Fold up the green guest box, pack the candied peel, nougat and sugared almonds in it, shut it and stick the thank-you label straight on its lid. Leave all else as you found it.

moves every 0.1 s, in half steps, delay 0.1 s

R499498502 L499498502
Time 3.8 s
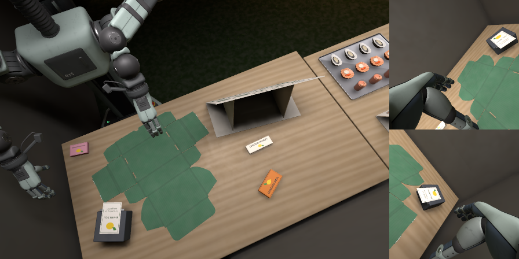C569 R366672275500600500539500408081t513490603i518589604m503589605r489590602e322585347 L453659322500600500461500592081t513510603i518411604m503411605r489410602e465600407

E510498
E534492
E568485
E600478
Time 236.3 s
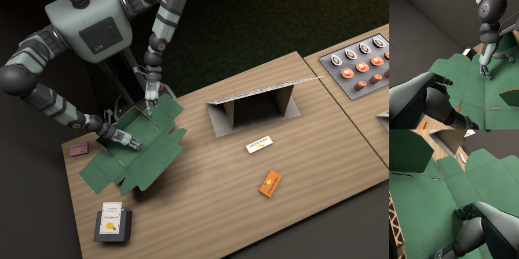C569 R411731328503600498594496465081t513489602i518589604m503590605r490590602e363619340 L444698356498594466505534594061t513510603i513411604m505464562r491466556e484611429

R497460500 L513482485510490502500
R493432498t500500501m500501500 L520474484515486502500
R485420492t501496501m500503499 L525470483517482501500
R475422482501498499500 L526468478517482501500
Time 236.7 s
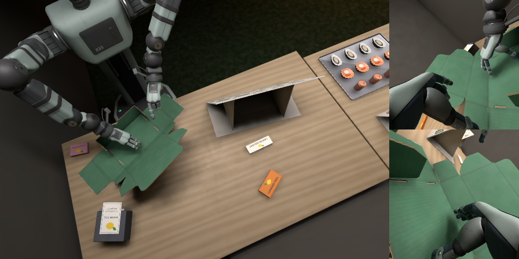C569 R411724327504600498594496465081t512495603i518589604m503586606r490590602e360612343 L447695353499596473498527596061t513510603i513411604m505464562r491466556e479605429

R466434469501496499500t501497500m500502499 L528470474518482502500
R456452459500496500500 L529470473518482502500e478486494
R448470450t500499500 L528470474518482502500
R443486444 L529470476518482502500
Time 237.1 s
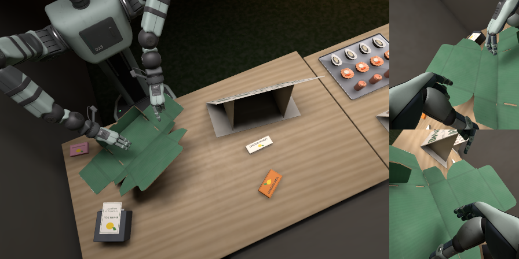C569 R404710321505600499594495467081t513490604i518589604m503589605r490591602e350603348 L453689348500599486485514598061t513510603i513411604m505464562r491466556e473600428

R440498441 L529472476517482501500
R440504438 L532474470517482501500
R441504440 L538480462515484502500
R440500438 L544486454515486505500
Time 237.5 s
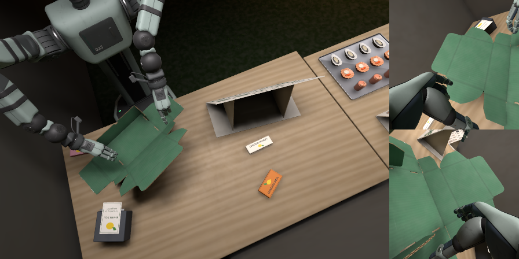C569 R393708310504600499594496467081t513489603i518589604m503589605r490591602e340605346 L459684344500600497474503596061t513510603i513411604m505464562r491466556e467598425

R441500440 L546492449514488506500
R445508444 L547496445513488505500
R451522450500500500500 L541508451511488503500
R456540459 L531526460510490502500
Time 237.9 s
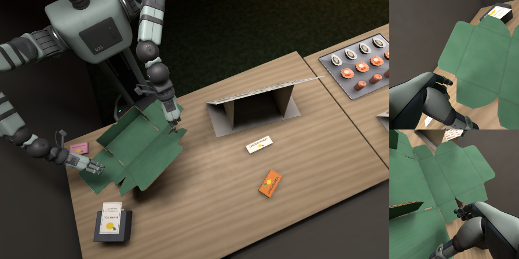C569 R379709295504600499594495467081t513490603i518589604m503589605r490591602e333610343 L469681332496599510463489592061t513510603i513411604m505464562r491466556e464603416

R464556468499500499500 L519542474510494505500
R475570479 L506554489513496505500
R486570488 L496554501514498506500
R496560496 L488542511514500506500
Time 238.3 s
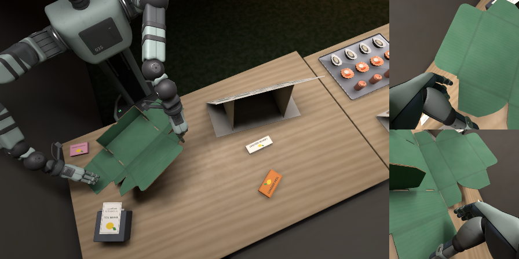C569 R371721287505600499595495468081t513490603i518589604m503589605r490591602e330622336 L473690325492598519459480589061t513510603i513411604m505464562r491466556e461613406

R503540500 L490526512510500505500
R503518503 L495510510
hold
hold
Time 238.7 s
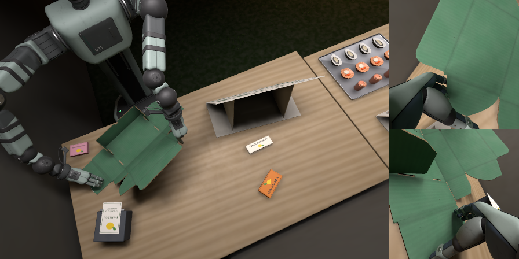C569 R371731286505600499594495468081t513490603i518589604m503589605r490591602e331630333 L471696327489596526459472587061t513510603i513411604m505464562r491466556e460617403

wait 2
R501498504
L500498506
R501496504
R501496504
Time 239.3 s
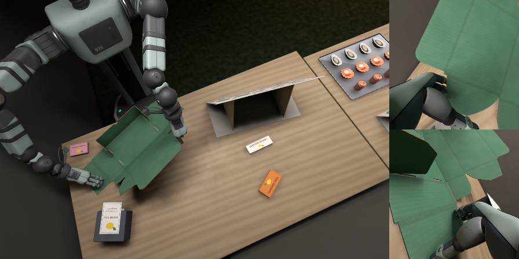C569 R371731286505600499594495468081t512489603i518589604m503589605r490591602e331630333 L471696327489596526459472587061t513510603i513411604m505464562r491466556e460616403

hold
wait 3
R500498503
R500504503
R500510503
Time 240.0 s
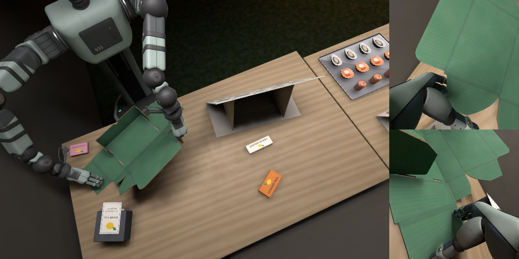C569 R371731287505600499594495468081t512489603i518589604m503589605r490591602e331630333 L471696327489596526459472587061t513510603i513411604m505464562r491466556e460616403

R500512503
R500516503
R498518504
R496518504
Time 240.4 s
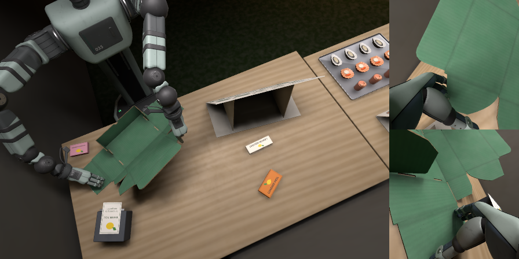C569 R372731286505600498595495468081t512487602i518589604m503589605r490591602e332631333 L471696327489596525459472587061t513510603i513411604m505464562r491466556e460616403

R496520504t501504502
R496522504t501505502m500501501
Rt501506502
R496524504t501508503m500502501
hold
